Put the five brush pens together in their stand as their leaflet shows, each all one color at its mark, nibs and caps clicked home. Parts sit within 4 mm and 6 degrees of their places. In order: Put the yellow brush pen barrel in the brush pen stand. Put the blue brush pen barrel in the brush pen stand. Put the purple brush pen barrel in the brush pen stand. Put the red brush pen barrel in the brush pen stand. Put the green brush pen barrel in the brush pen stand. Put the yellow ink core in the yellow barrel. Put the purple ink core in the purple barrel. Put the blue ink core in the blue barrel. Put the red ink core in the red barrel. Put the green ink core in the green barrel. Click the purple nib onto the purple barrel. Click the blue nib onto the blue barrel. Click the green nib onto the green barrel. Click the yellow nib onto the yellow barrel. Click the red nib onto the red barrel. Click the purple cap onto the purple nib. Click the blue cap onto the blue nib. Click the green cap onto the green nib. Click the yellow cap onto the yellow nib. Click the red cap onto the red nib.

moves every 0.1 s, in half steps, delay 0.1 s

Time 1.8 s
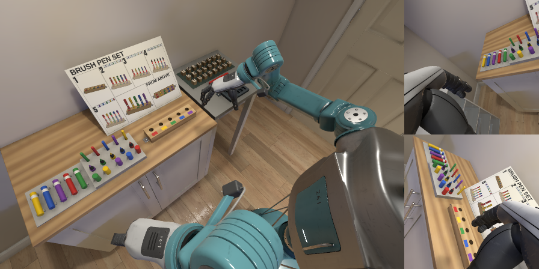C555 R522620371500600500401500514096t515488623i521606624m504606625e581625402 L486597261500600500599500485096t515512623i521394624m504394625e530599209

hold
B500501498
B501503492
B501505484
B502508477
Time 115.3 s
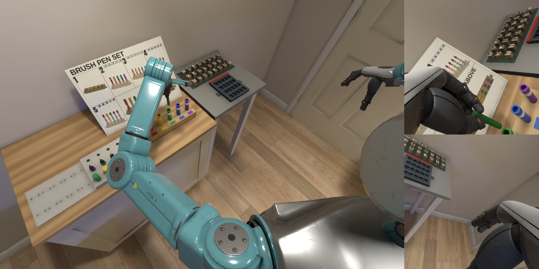C555 R638605377500600500488500599096t515488623i521606624m504606625e686607324 L472630393498600505519505402002t515462625i523445625m506447626e461612302

hold
hold
L500502500
L500508500497500501500
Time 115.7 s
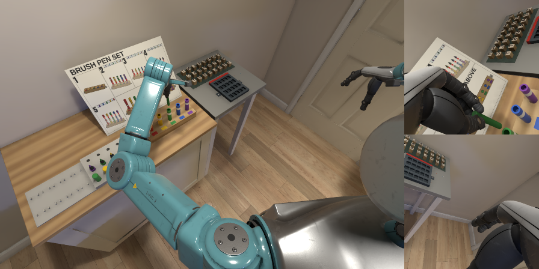C555 R638605377500600500488499599096t515488623i521606624m504606625e686607324 L471630393499600505519506402002t515462625i524445625m506447626e461612301

L500512500495500502500
L500512500495500502500
L500512500496500500500
L500512500496500500500
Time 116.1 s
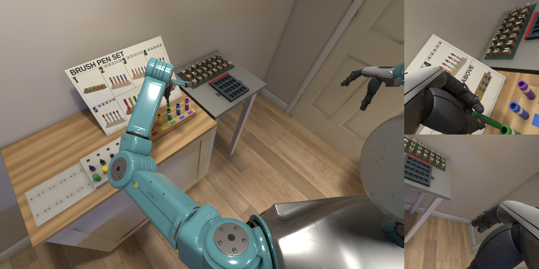C555 R638605377500600500488500599096t515488623i521606624m504606625e686607324 L471633393498600502519503402002t515462625i524445625m506447626e462613302

L500512500495500502500
L500512500495500502500
L502512501
L502510501
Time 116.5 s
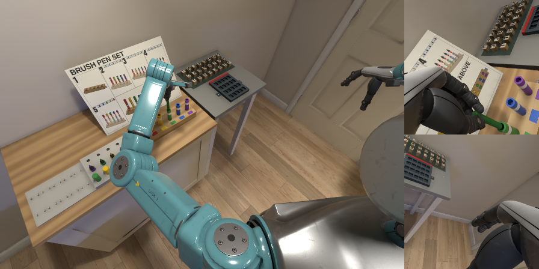C555 R638605377500600500488499599096t515488623i521606624m504606625e686607324 L471635393497600499519499402002t515462625i523445625m506447626e463613303

L500512500
L500512500
L500512500e496498495
L500510500
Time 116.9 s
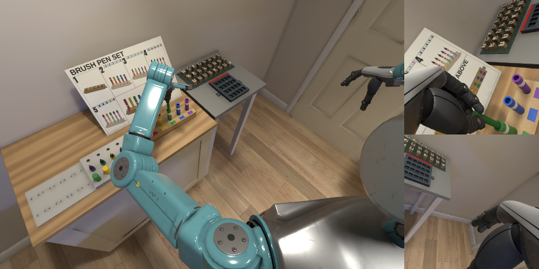C555 R638605377500600500488499599096t515488623i521606624m504606625e686607324 L472638393497600499519499402002t515462625i524445625m506447626e463614303

hold
hold
hold
L500520500
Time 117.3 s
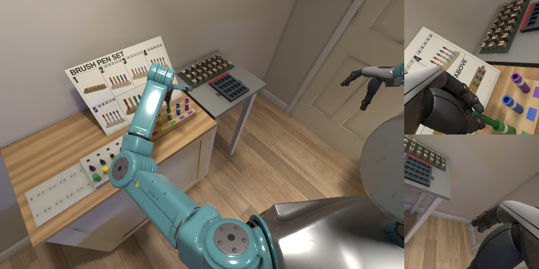C555 R638605377500600500488499599096t515488623i521606624m504606625e686607324 L472639393497600499519499402002t515462625i523445625m506447626e462614302

L500540500
L500548500
L500546500
L500538500
